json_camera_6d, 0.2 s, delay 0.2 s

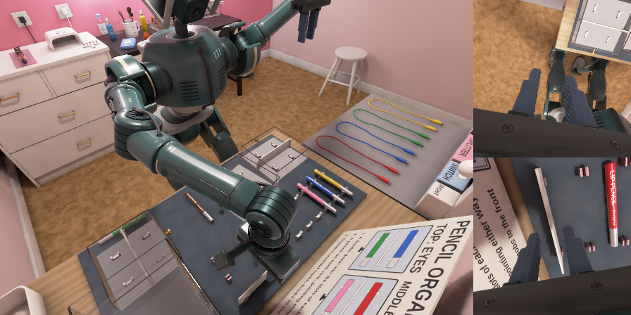R 57 229 501, 3 72 70, -66 -51 55, 28. L 200 -350 696, 3 71 70, -76 47 -45, 28. Base. Camera 599, -3 -71 -70
{"right": {"position": [0.057, 0.229, 0.501], "rotation": [-0.752, 0.475, -0.457, -0.658, -0.512, 0.552], "gripper": 0.028}, "left": {"position": [0.200, -0.350, 0.696], "rotation": [0.651, 0.518, -0.555, -0.758, 0.470, -0.451], "gripper": 0.028}, "base": [0.000, 0.000, 0.000]}

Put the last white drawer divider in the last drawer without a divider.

{"right": {"position": [0.063, 0.255, 0.530], "rotation": [-0.752, 0.476, -0.455, -0.658, -0.510, 0.554], "gripper": 0.028}, "left": {"position": [0.199, -0.350, 0.696], "rotation": [0.651, 0.518, -0.555, -0.758, 0.471, -0.451], "gripper": 0.028}, "base": [0.000, 0.000, 0.000]}
